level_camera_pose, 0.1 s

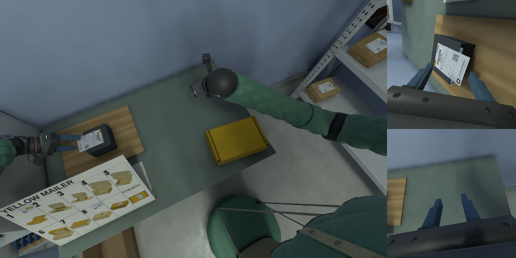R 1 593 446, -34 76 55, 84 -1 54, 40. L -552 735 255, 64 71 30, -63 71 -31, 77. Base. Camera 1655, -3 92 39, 100 3 0
R500648362466576555584499554040 L362684314564571530437571469077 B500500500

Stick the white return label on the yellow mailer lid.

R500648361 L362688314564571531436571469059
